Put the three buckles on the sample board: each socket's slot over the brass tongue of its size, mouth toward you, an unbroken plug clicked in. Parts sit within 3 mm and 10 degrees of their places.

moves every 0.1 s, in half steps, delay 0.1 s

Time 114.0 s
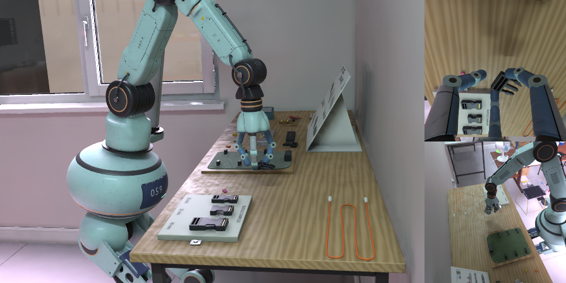C513 R523600601503600500584497445041t500473647i526514647m474514647e471476638

R448500450497476499500
R448502452497476499500i486498496m514497496
R445504451498476501500
R447504450498478501500m515497496
R446506449498480501500i485498496
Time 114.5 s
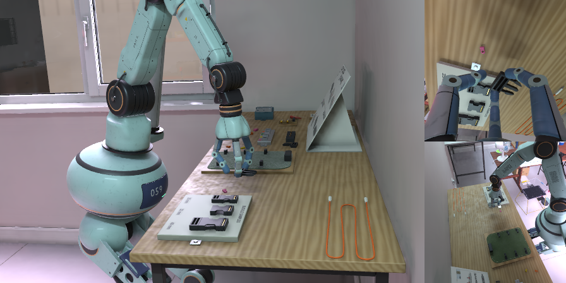C513 R509600587504600500594496466041t500473646i526514647m474514647e467475634

R448508450497482499500m516498495
R447510446497486499500i484498495
R447510446498490501500
R448510445498492501500i483498495m517498495
R450510449
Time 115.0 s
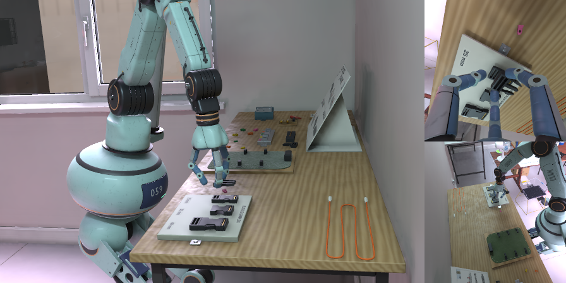C513 R494602572505600499598495480041t500473647i526514647m474513647e464478626

R450512449i482498494m518498494
R455516449
R462520454i481498494
R472522460m519497494
R482522473i480497493
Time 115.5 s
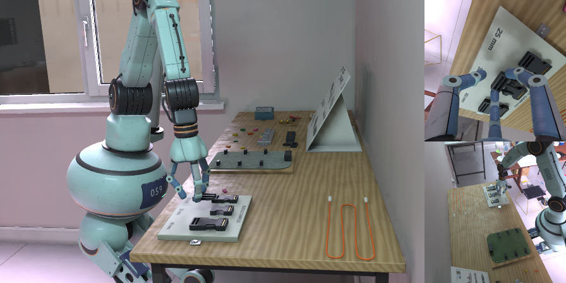C513 R482607559505600499598495481041t500473647i526514647m474514647e462482617

R491522482m519497493
R496516493i479497493m520497493
R499510498
R502506499
R502504499i478497492m521497492
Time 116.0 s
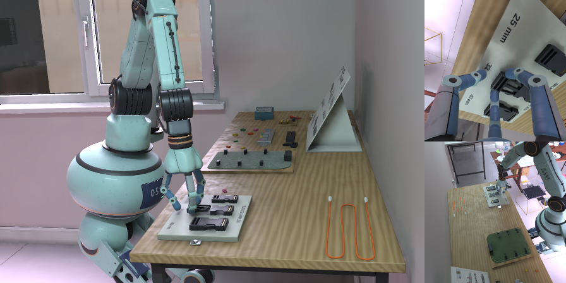C513 R480611556505600499598495481041t500473647i526514647m474513647e463485613

hold
Ri477497492m522497492
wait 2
R500500500501498502500i476497491m523498492
R502500499503496505500
hold
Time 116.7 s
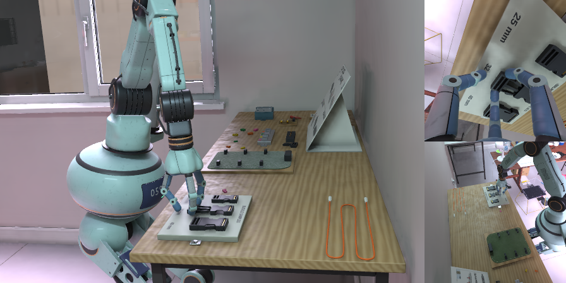C513 R480612555504600499598496481040t500473647i526514647m475514647e463485613

R503502501501498502500i475497491m524497491
R505500502
Ri474496490
R506500499m525497491
R506502499m525497490
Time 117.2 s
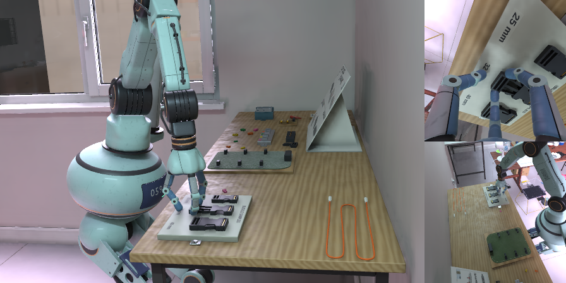C513 R481612555502600500598498483040t500473647i526514647m475514647e464486613

R506500499i473496489
R506500499m526497490
R506500499
R505500497i472496489
R505500497
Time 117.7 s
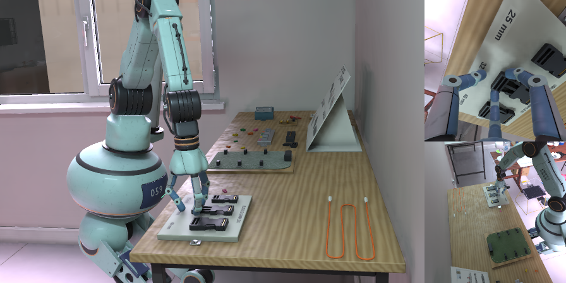C513 R483612555502600500598498483040t500473647i525514647m475514647e464486612

R504502500m527497489
R503502501i471496488
hold
Rm528497489
hold
Ri470496487m528497488
Rm529497488
R502500499i470495487
Ri469495487
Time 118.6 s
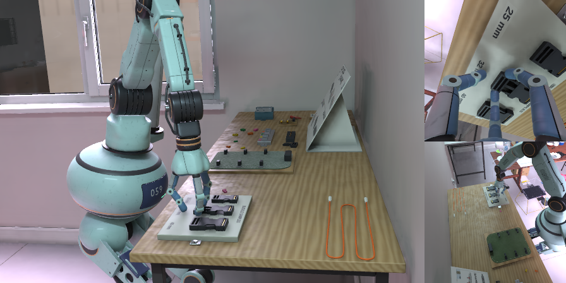C513 R484612555502600500598498483040t500473647i525514647m475514647e465486612

R504500498m530497487
R505500497501502502500i469495486
R508500498
R510498497500500500500i468495486
R508498498m531496487
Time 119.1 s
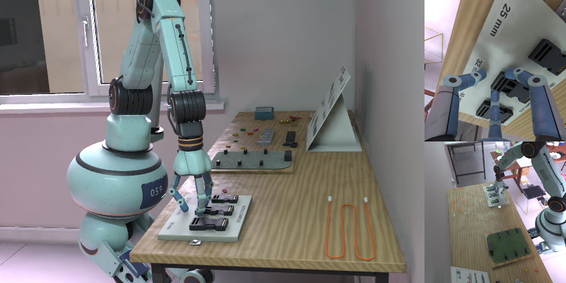C513 R485612555502600500598498482040t500473647i525514647m475514647e466487612

R508500498m531496486
R508500498i468495485
R509500500i467495485m532496486
R507500501
R506498499
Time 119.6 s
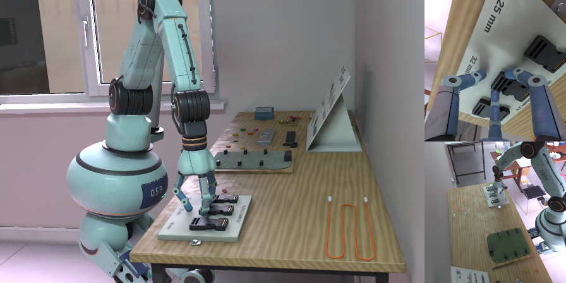C513 R488612554502600500598498482040t500473647i525514647m475514647e467487612

R508498498m532496485
R508500498i466495484m533496485
R505502497
R505500497i466495484
R508500498
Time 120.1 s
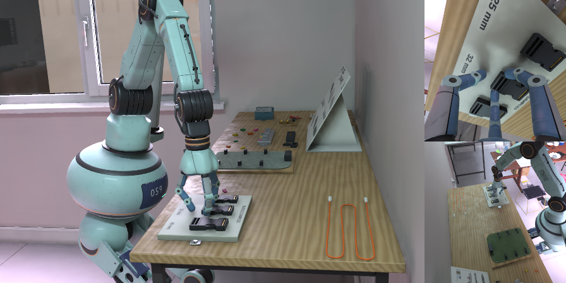C513 R489612554502600500598498482040t500473647i525513647m475514647e467488612

Ri465495483m534496484
hold
R504502498
Rm535497484
Ri465497483m535498484
Rm536498484
Ri464497483
R502498499
R500498500i464498483
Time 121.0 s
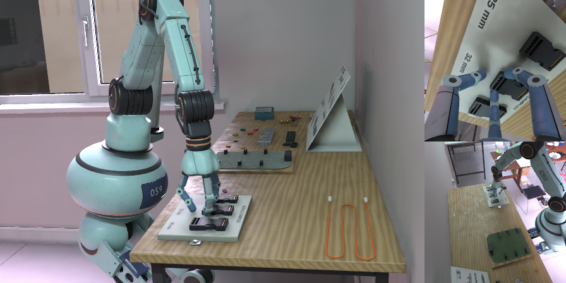C513 R489612554502600500598498482039t500473647i525512647m475512647e467488612

R498498501m537499483
R498500501i463498483
R496500502
R496500500i463497482
Rm538497482
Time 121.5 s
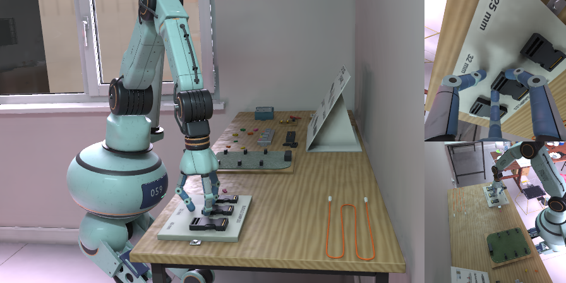C513 R489612554502600500598498482040t500473647i525515647m475515647e467488612

R497500499
hold
Ri462495481m538496481
Rm538495481
Ri462494480
Rt500494500i466497482m534498482
R502500499t500486500i473502485m527502485
R504500500i475503486m525503486
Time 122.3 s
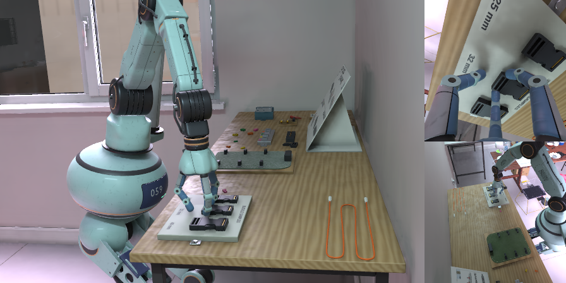C513 R488612554502600500598498482046t500468647i525516646m475516646e467488612

Ri477503488m524503488
Ri478503490m522503490
Ri480503492m520504492
Ri481503493m519504493
Ri483504494m517504494
Ri484504495m516505495
Ri486504496m514505496
Ri487505497m512506497
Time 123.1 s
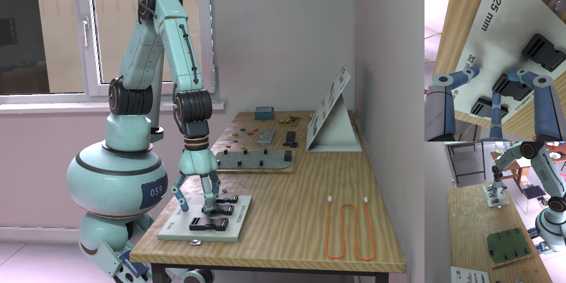C513 R488612554502600500598498482053t500459647i526519643m474518643e467488612

R506498499t500496500i493507499m507508499
R505490497t500484500i506514502m494515502
R505482497t500473500i522523503m478524503
R502472499t500464500i539528501m463530501
R497462499t500472500i537516500m462517500
R496452500t500485499i525505498m474502498
